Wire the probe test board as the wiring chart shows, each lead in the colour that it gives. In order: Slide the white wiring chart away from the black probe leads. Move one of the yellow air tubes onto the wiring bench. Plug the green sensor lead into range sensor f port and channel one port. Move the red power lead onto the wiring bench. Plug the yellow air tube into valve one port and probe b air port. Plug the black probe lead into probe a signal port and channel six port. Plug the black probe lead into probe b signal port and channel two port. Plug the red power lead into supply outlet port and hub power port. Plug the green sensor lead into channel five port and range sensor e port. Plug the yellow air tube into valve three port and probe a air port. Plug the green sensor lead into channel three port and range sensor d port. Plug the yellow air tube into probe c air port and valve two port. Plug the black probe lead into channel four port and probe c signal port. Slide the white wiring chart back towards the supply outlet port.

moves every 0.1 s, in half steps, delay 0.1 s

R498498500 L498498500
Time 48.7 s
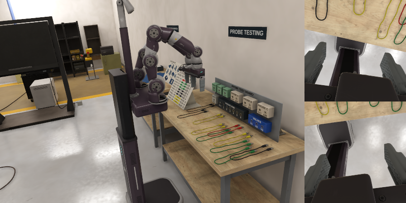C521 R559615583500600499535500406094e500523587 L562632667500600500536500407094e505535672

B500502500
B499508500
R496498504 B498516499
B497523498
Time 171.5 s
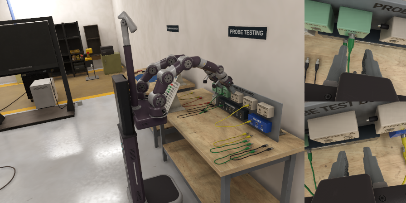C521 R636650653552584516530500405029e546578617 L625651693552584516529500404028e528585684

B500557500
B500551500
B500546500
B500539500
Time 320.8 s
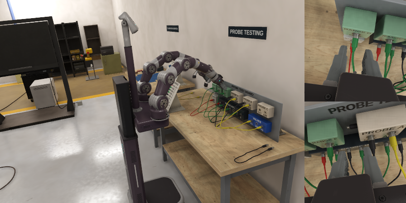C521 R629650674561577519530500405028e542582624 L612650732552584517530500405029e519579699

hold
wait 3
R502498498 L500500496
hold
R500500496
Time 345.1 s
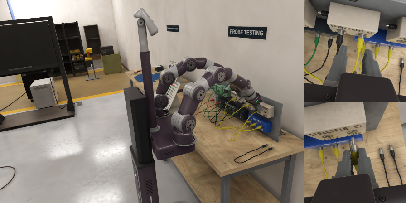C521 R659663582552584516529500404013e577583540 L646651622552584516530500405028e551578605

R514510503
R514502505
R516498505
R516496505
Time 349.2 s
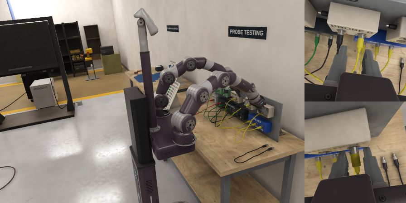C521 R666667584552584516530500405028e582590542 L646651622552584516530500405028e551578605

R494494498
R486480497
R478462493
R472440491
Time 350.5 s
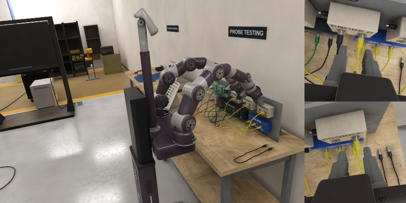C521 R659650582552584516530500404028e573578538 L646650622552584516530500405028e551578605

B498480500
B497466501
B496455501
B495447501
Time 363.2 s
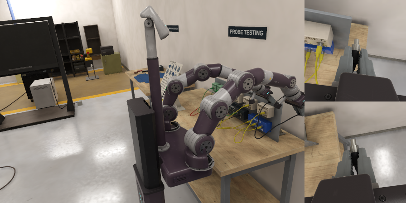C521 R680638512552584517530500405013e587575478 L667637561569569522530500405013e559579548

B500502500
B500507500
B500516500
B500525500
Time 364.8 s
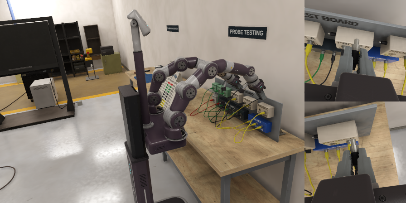C521 R659638580552584516530500404013e565575546 L645637629569569522530500404013e538578617

B500558500
B499551500
B499546500
B500539500
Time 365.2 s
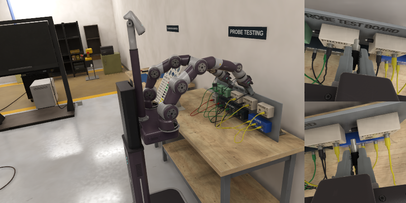C521 R651638605552584516529500404013e558575571 L637637654569569521530500404013e530579641

B500531500
B500522500
B500514500
hold
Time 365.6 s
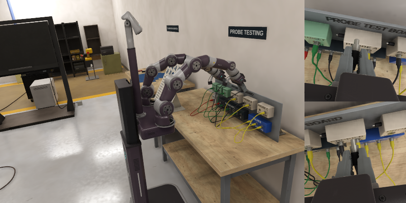C521 R647638619552584516529500404013e554575585 L633637667569569521530500404013e526579655

hold
hold
hold
hold
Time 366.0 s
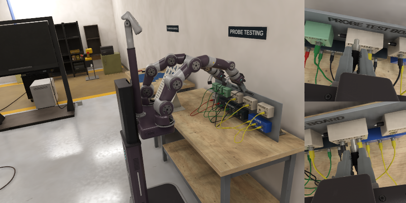C521 R646638619552584517530500404013e553575586 L633637668569569522530501404013e526579656

hold
hold
hold
hold
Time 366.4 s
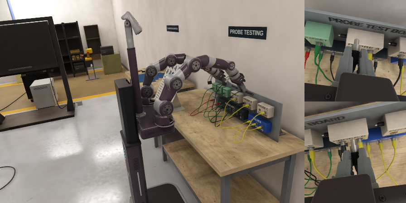C521 R646638620552584516530500404013e553575586 L633637668569569522530500404013e526579656

R505504478 L496518508
R514510453 L495540518
R523518431 L495560524
R527522415 L495576524
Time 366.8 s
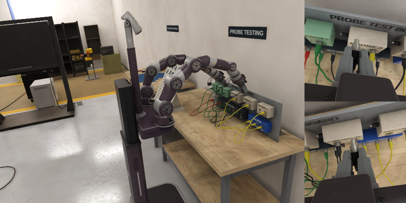C521 R648639614552584517530500405013e554575584 L632642670569569522530500404013e526580657

R528524411 L495586520
R525528417 L493592516
R510532448 L494592508
R497532480 L494592502
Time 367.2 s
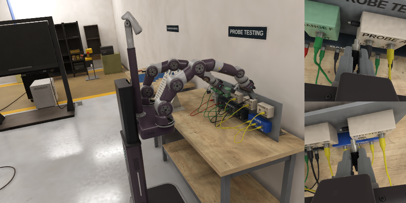C521 R655645596552584517530501405013e559578576 L632661674568570522530500404013e530589659

R494520498 L496588496
L498584490
R496498500 L507554470
L514522451
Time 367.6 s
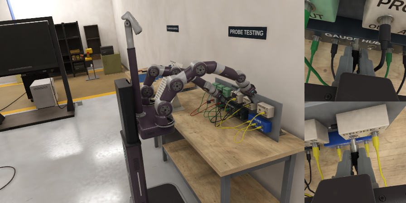C521 R655650593552584516530500404013e560579575 L632681674568570522530500405013e532605659

L514506451
L512502461
L505502480
hold
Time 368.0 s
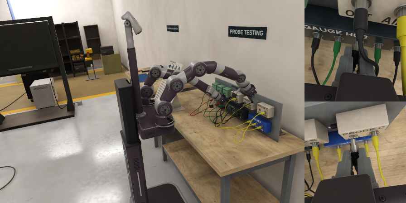C521 R654650593552584516530500404013e559579575 L635684664569570522530500405013e535610654

hold
hold
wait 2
R498520502 L500522498
R500544504498500500500 L504546496
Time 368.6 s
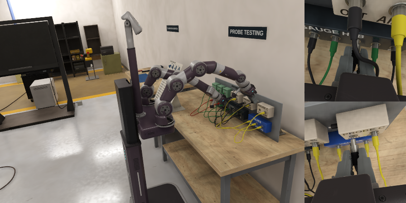C521 R654650593552584516530500404013e559579575 L635685664569569521530500404013e535610654

R504562506 L508550498
R506568508 L510540500498500500500
R508554508 L514520503
R510532508 L516506505
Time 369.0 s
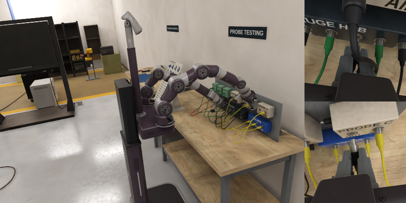C521 R656663594551584516530500404013e564585576 L637694663568570521530500405013e538619654

R512512506 L514498507
R512500506 L516494507
R516500507 L516496507
R518502507
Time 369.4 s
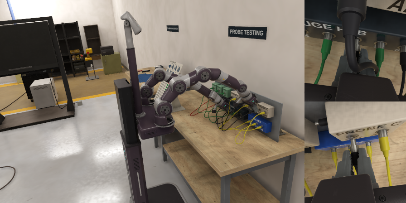C521 R658667595552584516530500404013e567590577 L639696664568571521529500404013e541620654

R512502506
hold
hold
R512498506
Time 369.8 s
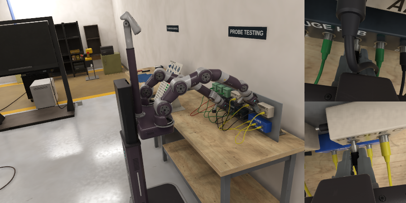C521 R660667596551584516529500404013e569592577 L639696664568571521530500404013e541620654

R518498507
R522498509 L516496507
R524498509
R522498509
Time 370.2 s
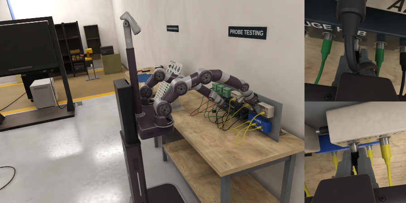C521 R661667596551585515530500404013e570593578 L639696664568571521529500404013e541620654

R516498507
R510498504
R502498502
R496498500
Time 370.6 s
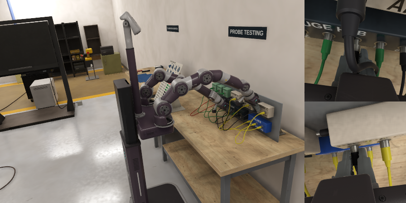C521 R662667597550585516530500405013e570594578 L639696664568571521529500404013e541620654

R492498500
hold
hold
L508496506
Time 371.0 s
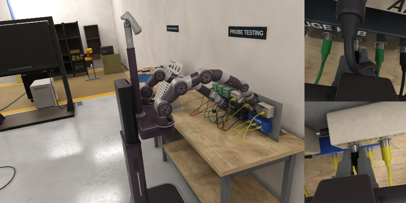C521 R662667597552584516529500404013e569592577 L639696664567571521529500404013e541619654

R494498500 L502496504
L500496504
hold
hold
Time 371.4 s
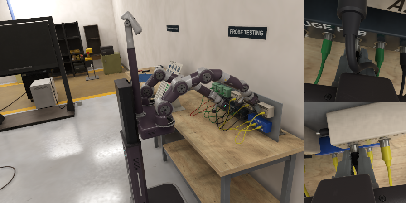C521 R662667597552584516530500404013e569592577 L639696664568570521529499404013e540620654

hold
L502496504
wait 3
L500496504
L500496506
L500494504
L502494502
L502496500
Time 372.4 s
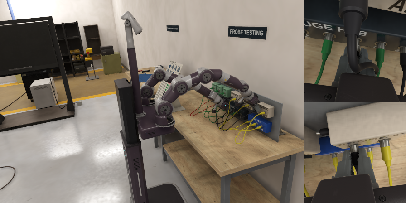C521 R662667597552584516530500404013e569591577 L639696664568570521529499404013e539620654

L502496500
R494498500500498500500 L502496502502500500500
L502496502504500500500
L502496502504502500500
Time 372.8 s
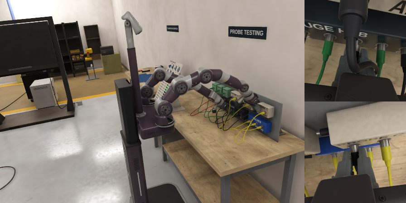C521 R662667597552584516530500405013e568591577 L640696664568570522530501405013e540620654

L502496502504500500500
L502496504
L504496504
hold
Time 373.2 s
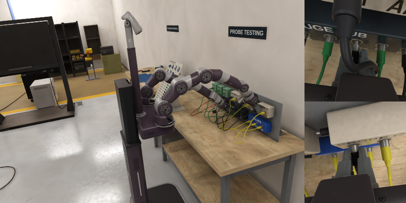C521 R662668596553584516530500405013e568591577 L640696664568569524530503405013e540621653

L504496504
L504496504
L504496504502498498500
L504496506
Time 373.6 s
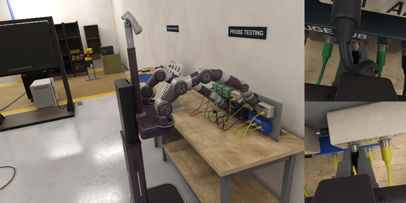C521 R662668596553584516530500405013e569592577 L640696665568569524530503405013e540621653

L506494506
hold
L506494506
hold
R498498502500500500500 L498498502500500500500
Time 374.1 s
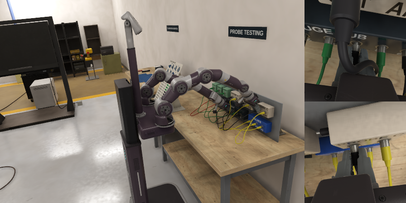C521 R662668596553583516530500405013e569592577 L641696665568569525531504405013e540622653

hold
hold
hold
hold
L506498504496500500500
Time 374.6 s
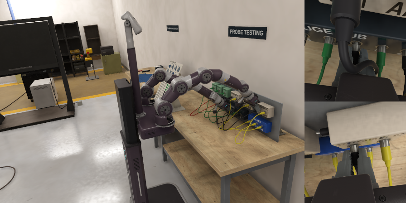C521 R662668596553584516530500405013e569592577 L640696665568569524530504405013e540622653

L514498505492500500500
L522496509
L526496511
hold
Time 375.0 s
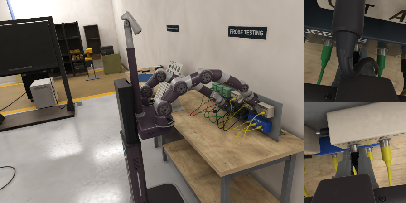C521 R662668597553583516530500405013e569592577 L642696665567570522531501405013e542621654

hold
L512496508
L506496504
L502496502
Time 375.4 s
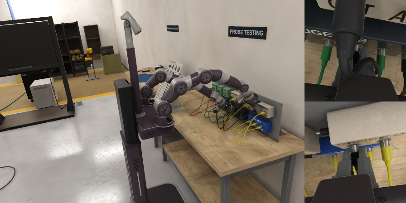C521 R662668596553583516530500405013e569592577 L642696665568570522530501405013e543621654

L498496502
hold
hold
L498498500
hold
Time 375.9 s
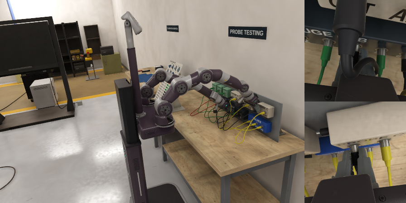C521 R662667596552584516530500405013e569592577 L642696665568570522530500405013e541622654

hold
hold
L498498500500500500500
hold
hold
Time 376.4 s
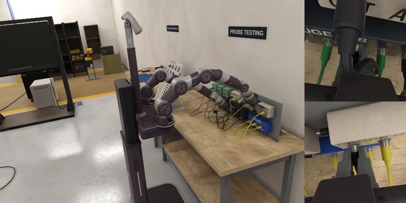C521 R662667596552584516530500405013e569592577 L642696665569569522531501405013e541622654

hold
L498498500500500500515
hold
hold
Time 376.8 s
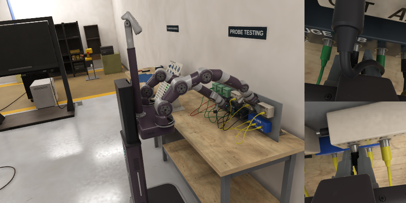C521 R662667597552584516530500405013e569592577 L642696665569569523531501405028e541622654

L490486502498502502500
L480464503
L469446521498500500500
L462438550
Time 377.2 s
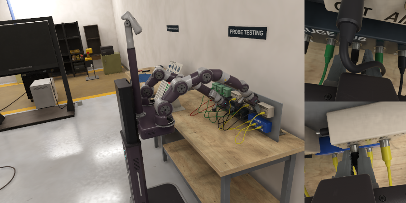C521 R662667596552584516530500405013e569592577 L639691665569569521529500404028e539618654

L466428555
L476410541
L487398521
L494392502
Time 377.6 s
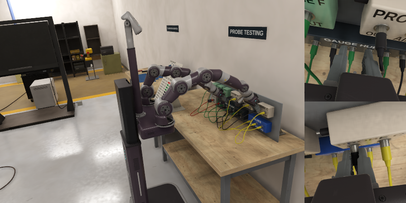C521 R662667597552584516530500405013e569592577 L633673675569569521530500404028e533602659

L499402478
L504416452
L506440444
L504460454
